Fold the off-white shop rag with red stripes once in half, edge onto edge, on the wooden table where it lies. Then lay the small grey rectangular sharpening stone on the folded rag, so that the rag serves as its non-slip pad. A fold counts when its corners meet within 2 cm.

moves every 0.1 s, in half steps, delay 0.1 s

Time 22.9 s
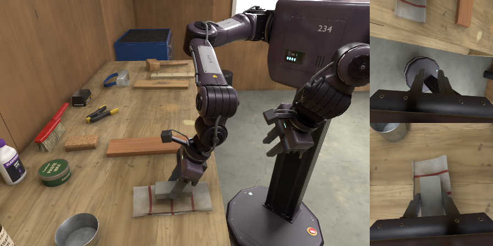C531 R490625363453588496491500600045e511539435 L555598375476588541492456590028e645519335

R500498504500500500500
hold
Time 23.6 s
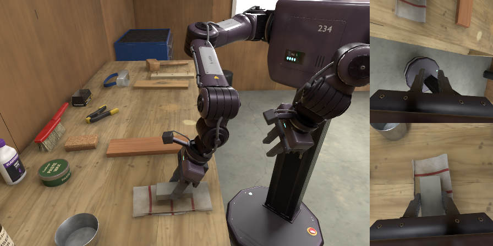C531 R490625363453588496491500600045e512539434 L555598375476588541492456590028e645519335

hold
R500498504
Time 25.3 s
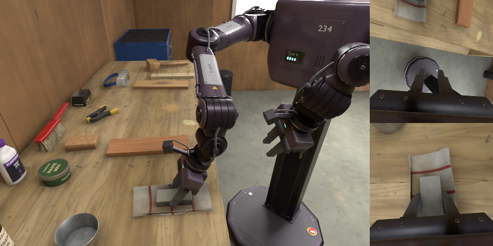C531 R489632363453588496491500600050e513543434 L555598375476588541492456590028e645519335

hold
hold
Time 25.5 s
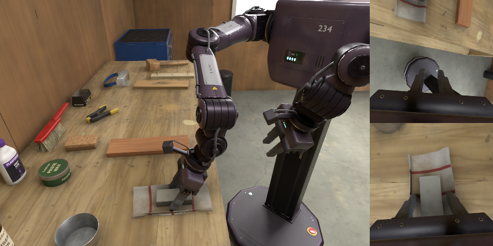C531 R489633363453588496491500600066e513543434 L555598375476588541492456590028e645519335

R500494504
R500476504
R502454504
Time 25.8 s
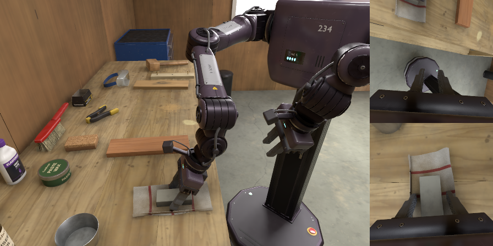C531 R489632363453588496491500600066e513543434 L555598375476588541492456590028e645519335

R504436504e498456498
R506428506e502440496
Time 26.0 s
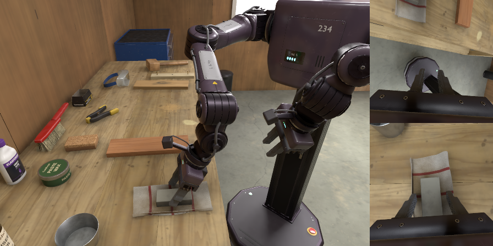C531 R489628363453588496491500600066e512540434 L555598375476588541492456590028e645519335

R510428510e504434500
R514434516e506434502
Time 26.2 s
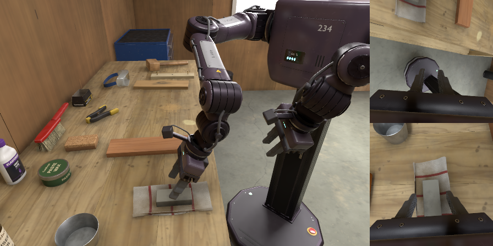C531 R490620363453588496491500600066e512533435 L555598375476588541492456590028e645519335

R516440518e508440504
R518446516e508452504
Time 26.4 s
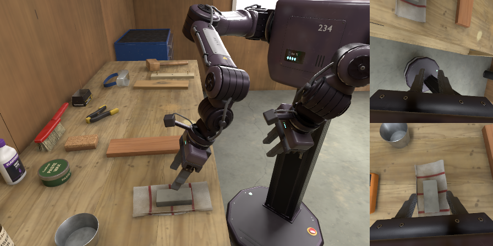C531 R492612365453588496491500600066e512525435 L555598375476588541492456590028e645519335

R516454516e510456504
R512462514e512460502
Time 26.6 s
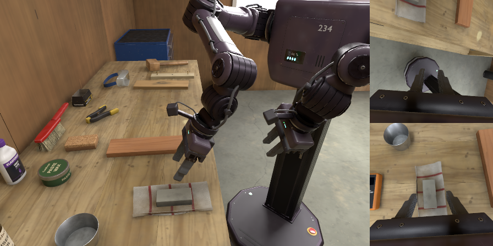C531 R494605366453588496491500600066e513517437 L555598375476588541492456590028e645519335

R508478510
R504492506
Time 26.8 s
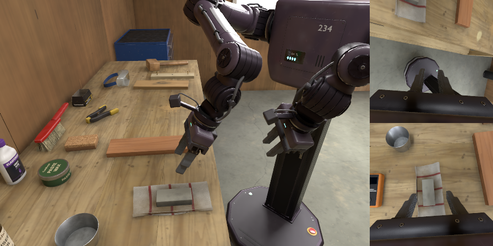C531 R495602367453588496491500600066e513514437 L555598375476588541492456590028e645519335

hold
hold
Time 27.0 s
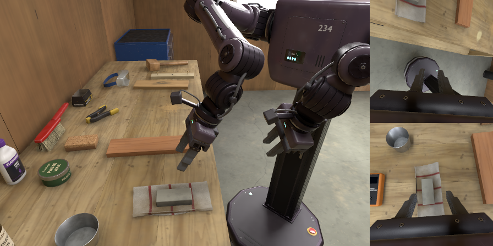C531 R495601368453588496491500600066e513513438 L555598375476588541492456590028e645519335

hold
hold
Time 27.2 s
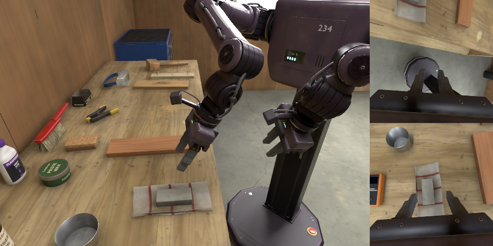C531 R495601368453588496491500600066e513513437 L555598375476588541492456590028e645519335

hold
hold
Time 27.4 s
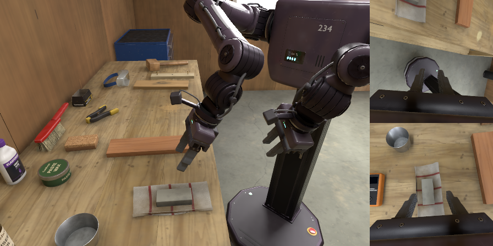C531 R495601368453588496491500600066e513513437 L555598375476588541492456590028e645519335

hold
hold
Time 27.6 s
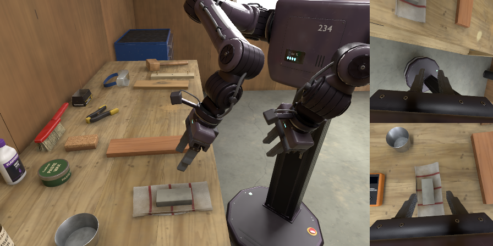C531 R495601368453588496491500600066e513513437 L555598375476588541492456590028e645519335

hold
hold
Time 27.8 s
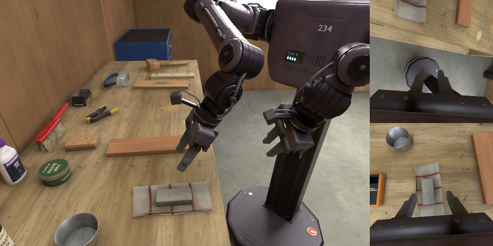C531 R495601368453588496491500600066e513514437 L555598375476588541492456590028e645519335

done
